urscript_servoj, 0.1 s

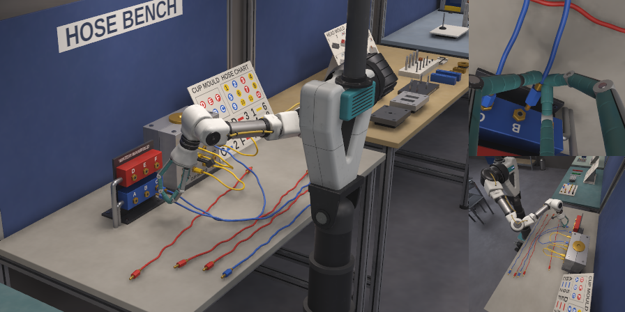R joints 48 27 -69 106 40 -84 -23, 592 -19 76, 30 13 -95, -5 99 12, 0, tips 0 -12 198, 1 0 198, -5 3 195. Torso joints 501. Base. Camera -831 1565 1159, 54 -74 -40, -80 -60 0
servoj([0.8321, 0.4765, -1.2125, 1.8424, 0.7020, -1.4662, -0.4087])
rq_move(255)
set_thumb([0.000, -0.012, 0.198])
set_index([0.001, 0.000, 0.198])
set_middle([-0.005, 0.003, 0.195])
set_torso([0.501])
set_base([0.000, 0.000, 0.0000])

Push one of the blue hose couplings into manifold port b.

servoj([0.8331, 0.4732, -1.2107, 1.8351, 0.7020, -1.4664, -0.4042])
rq_move(187)
set_thumb([0.000, 0.018, 0.184])
set_index([-0.037, -0.021, 0.174])
set_middle([0.025, -0.014, 0.178])
set_base([0.000, 0.000, 0.0002])
